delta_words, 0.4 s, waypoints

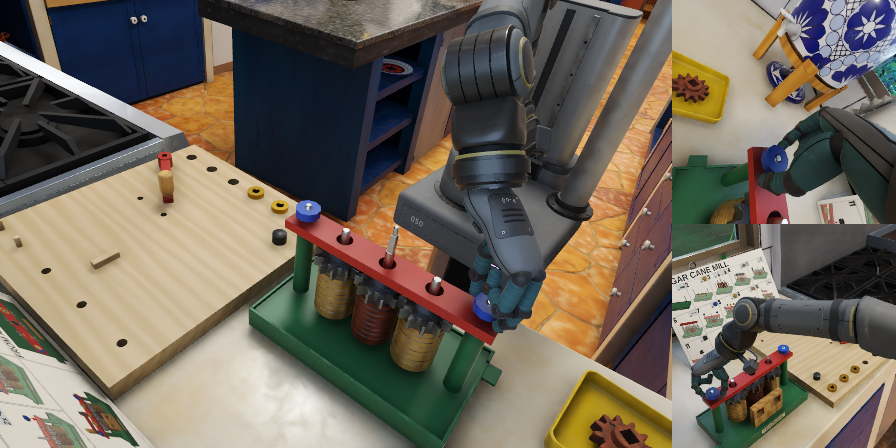R 183 309 296, 0 100 0, 23 0 -97, 21, tips 13 16 105, 13 60 105, 5 38 59. Base. Camera 471, 7 61 79, 99 -11 0

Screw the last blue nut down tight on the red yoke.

R right 0 close 13t486510499i513490499m500500500
